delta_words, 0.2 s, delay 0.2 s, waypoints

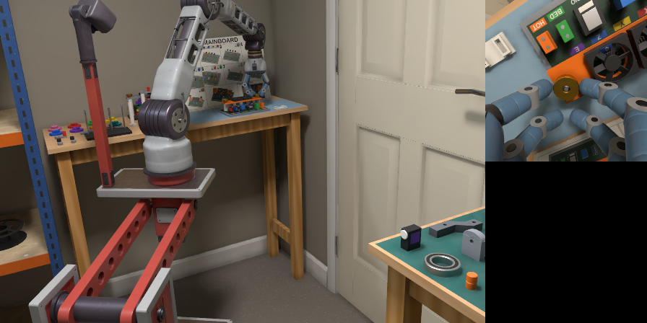R 38 360 1987, 0 100 1, -100 0 5, 26, tips 19 -21 146, 18 21 146, -18 11 147, -18 -11 147. Base. Camera 1272, -2 32 95, 100 6 0

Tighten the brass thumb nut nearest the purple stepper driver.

R up 1 tipaway 0 close 8t500505499i500493498m500490497r500510497 B500500500
